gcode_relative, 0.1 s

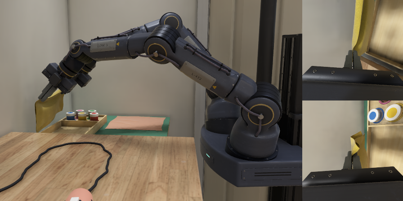R 732 -215 177, 68 -11 -73, -72 12 -68, 2. L 761 -42 177, 68 -11 -73, -72 12 -69, 2. Base. Camera 434 1077 362, -5 -98 -17, -100 5 0

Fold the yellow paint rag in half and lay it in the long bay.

T1 G91 G1 X0.0 Y0.0 Z0.0 A0.0 B-0.1 C0.0 S0.0
T2 G91 G1 X0.0 Y0.0 Z0.0 A0.0 B0.0 C0.0 S0.0
